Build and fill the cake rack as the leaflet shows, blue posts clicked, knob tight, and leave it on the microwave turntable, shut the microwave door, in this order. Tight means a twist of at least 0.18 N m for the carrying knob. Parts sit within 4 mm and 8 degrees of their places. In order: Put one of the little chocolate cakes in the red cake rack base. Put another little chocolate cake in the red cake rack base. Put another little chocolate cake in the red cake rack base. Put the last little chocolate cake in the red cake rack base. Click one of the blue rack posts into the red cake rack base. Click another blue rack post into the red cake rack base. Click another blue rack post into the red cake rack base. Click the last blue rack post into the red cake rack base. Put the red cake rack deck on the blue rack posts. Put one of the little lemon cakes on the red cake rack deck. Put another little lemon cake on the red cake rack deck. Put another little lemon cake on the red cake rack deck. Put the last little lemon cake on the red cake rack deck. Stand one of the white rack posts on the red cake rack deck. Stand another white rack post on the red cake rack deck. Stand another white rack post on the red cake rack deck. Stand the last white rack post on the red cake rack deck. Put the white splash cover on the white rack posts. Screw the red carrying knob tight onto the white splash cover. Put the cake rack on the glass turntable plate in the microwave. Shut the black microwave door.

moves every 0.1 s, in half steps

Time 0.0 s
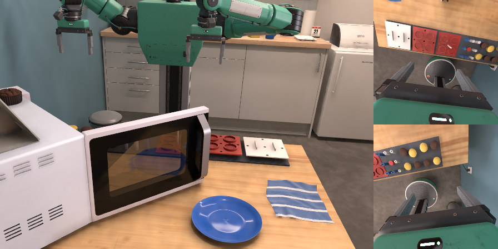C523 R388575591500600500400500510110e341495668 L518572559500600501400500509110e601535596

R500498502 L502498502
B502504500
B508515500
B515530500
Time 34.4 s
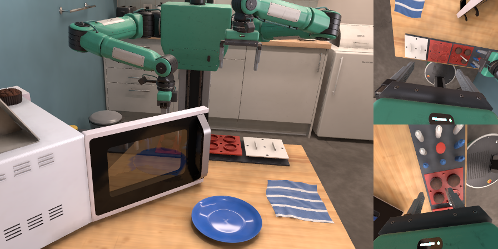C523 R481626545500600500508500600062e399556583 L547572542500600501400500509110e630535578

R402500508e430492545
R392516508
R394520508
R396520508
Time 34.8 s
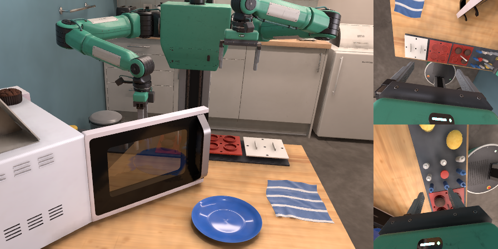C523 R459630547500600501508499600062e383556594 L546572542500600501400500509110e630535578

R396518508
R396518508
R396518508498500500500e450502558
R396518506e454500558
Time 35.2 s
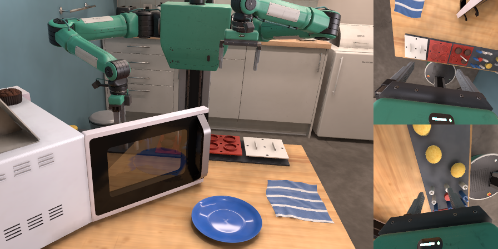C523 R436634548500600500508500600062e371557608 L546572542500600501400500509110e630535578

R396518506e458502558
R396518508e464500553
R396518508
R396518506
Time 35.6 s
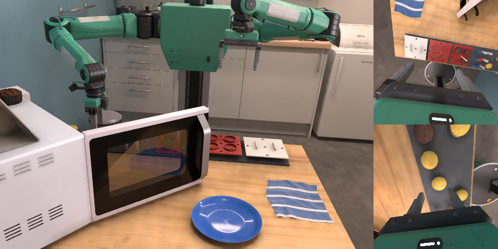C523 R414638549501600500508500600062e362557621 L546572542500600501400500509110e630535578

R396518506
R396518508
R398516508
R402518506e487498530
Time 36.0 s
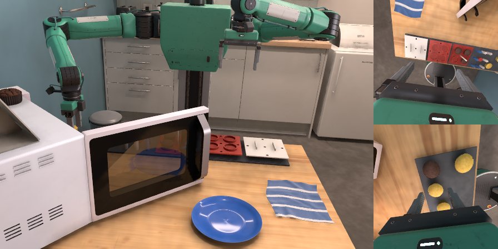C523 R391643551500600500508500600062e357558632 L546572542500600501400500509110e630535578

R418514505
R442508504
R468504503
R486500502
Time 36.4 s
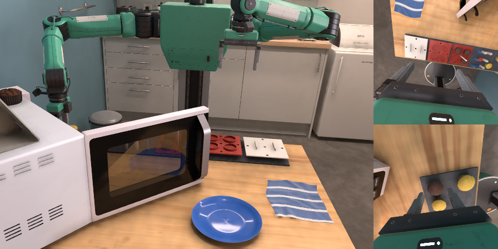C523 R380645551500600500508500600062e355558636 L546572542501600501400500509110e630535578

R498498502
hold
hold
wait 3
R504496502
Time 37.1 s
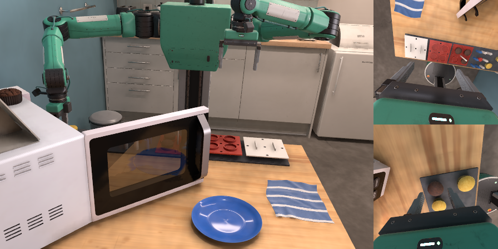C523 R380645552500600500508500600062e355558636 L546572542501600501400500509110e630535578

hold
hold
R502498500
hold
R502500502
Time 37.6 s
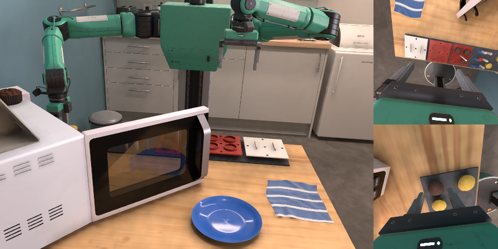C523 R380645551500600500508500600062e355558636 L546572542501600501400500509110e630535578

R500506502
R500516502
R500526502
R500530502
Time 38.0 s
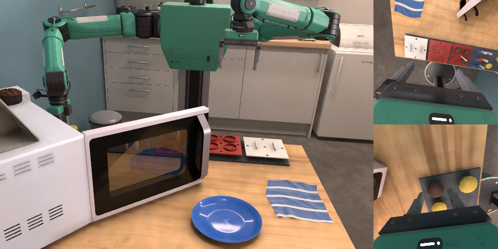C523 R380649551500600500508500600062e355559635 L546572542501600501400500509110e630535578

R500526500
R500520502
R502510502
hold
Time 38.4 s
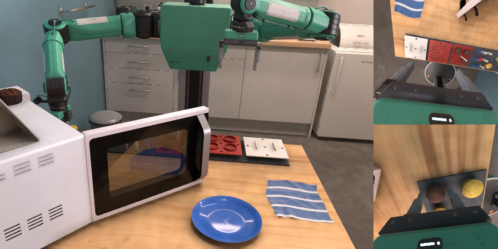C523 R380653551500600500508500600062e356561634 L546572541501600501400500509110e630535578

hold
R502496500498500500476
hold
hold
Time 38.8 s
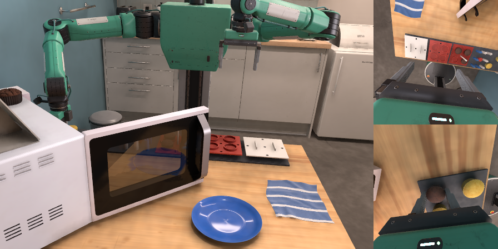C523 R380653551500600499508501600047e356561634 L546572542501600501400500509110e630535578

hold
R502496502
R502482502
R506464504
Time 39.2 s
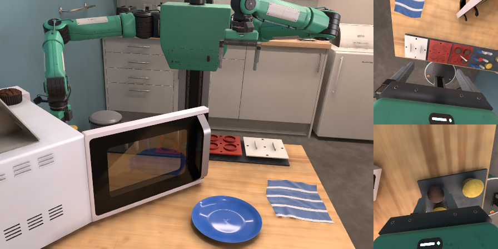C523 R380652551500600499508501600041e356561635 L546572541501600501400500509110e630535578

R528446505
R554440506
R580450509
R596464511e513490468
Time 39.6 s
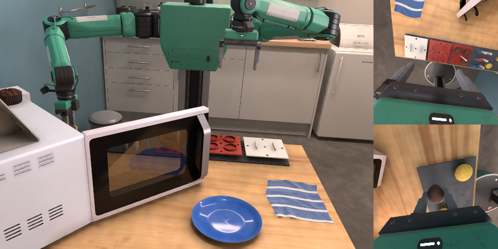C523 R390641552500600499508501600040e355558635 L546572542501600501400500509110e630535578

R602474510502500502500e517492459
R604476510e520494453
R605478512e520498455
R605478512e524500451
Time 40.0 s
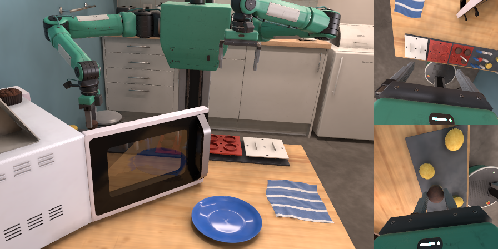C523 R412637554499600500508500600040e359556626 L546572541501600501400500509110e630535578

R605478512e530500445
R604478510e534494441
R604478510
R605478512
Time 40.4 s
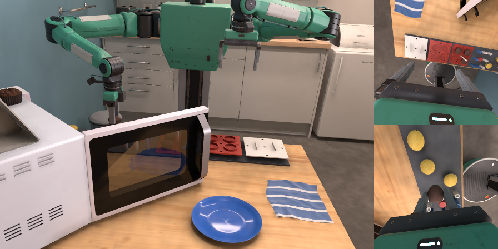C523 R434632556499600500509500600040e366555615 L546572541501600501400500509110e630535578

R605476512
R602478510
R602478510
R603478512e562490436
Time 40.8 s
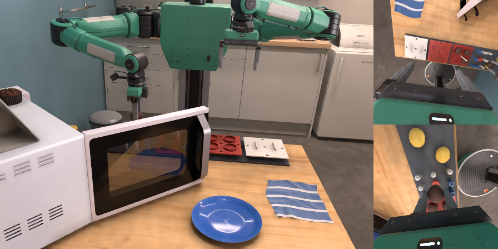C523 R457628557499600500508500600040e376555601 L546572541501600501400500509110e630535578

R605478512
R604476510
R602478510
R602480510
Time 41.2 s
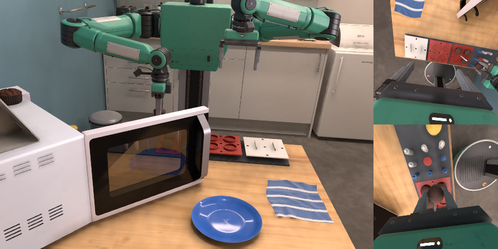C523 R479623559499600500509500600040e392554588 L546572541500600501400500509110e630535578

R603486512
R601498512
R580532511
R556568506
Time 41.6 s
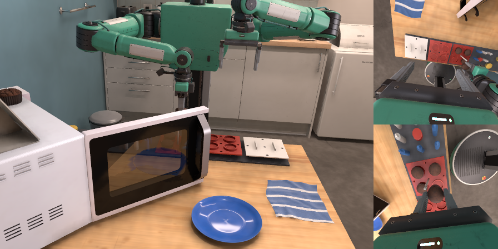C523 R500625561499600500508500600040e409556578 L546572541500600501400500509110e630535578

R532590505e538550489
R518592503e526548495
R508572504
R504546504
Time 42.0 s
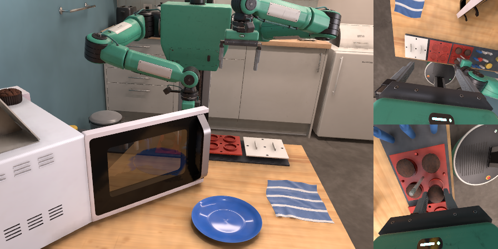C523 R505643561499600500508500600040e416566576 L546572541500600501400500509110e630535578

R500520502
hold
R498498500
hold
hold
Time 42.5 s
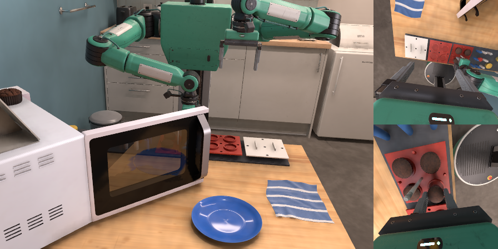C523 R505646561500600500508500600040e417567576 L546572541500600501400500509110e630535578

hold
R498498502
R496498502
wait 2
R498498502
hold
R498500502
